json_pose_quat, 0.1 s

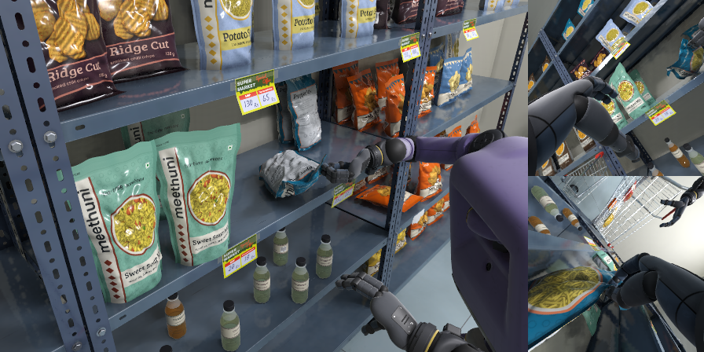R 564 -236 1034, 97 -22 6, 23 95 -19, 0, tips 21 39 104, 26 51 105, 7 51 105. L 565 218 974, 63 -56 -53, -42 33 -85, 83, tips 17 11 104, 26 -92 107, 7 -92 107. Camera 732 795 1547, 0 -89 -46, -100 0 -1
{"right": {"position": [0.564, -0.236, 1.034], "rotation": [0.714, 0.009, 0.684, -0.150], "gripper": 0.000, "thumb": [0.021, 0.039, 0.104], "index": [0.026, 0.051, 0.105], "middle": [0.007, 0.051, 0.105]}, "left": {"position": [0.565, 0.218, 0.974], "rotation": [0.193, -0.371, 0.793, -0.444], "gripper": 0.083, "thumb": [0.017, 0.011, 0.104], "index": [0.026, -0.092, 0.107], "middle": [0.007, -0.092, 0.107]}}

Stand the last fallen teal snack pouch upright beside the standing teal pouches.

{"right": {"position": [0.553, -0.219, 1.003], "rotation": [0.714, 0.005, 0.678, -0.178], "thumb": [0.020, 0.060, 0.092], "index": [0.026, 0.036, 0.098], "middle": [0.007, 0.044, 0.102]}}
